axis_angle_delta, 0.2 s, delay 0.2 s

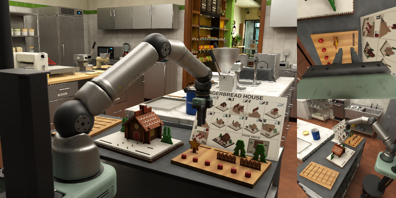R 678 -168 150, 0 0 -100, 99 -12 0, 25. Base. Camera -562 -598 525, 85 49 -20, 50 -87 1

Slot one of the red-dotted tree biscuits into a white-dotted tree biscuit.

position: 1.0 -9.4 -0.2; rotation: -0.79 -0.59 -0.19 0.2
base: 0.0 0.0 0.0
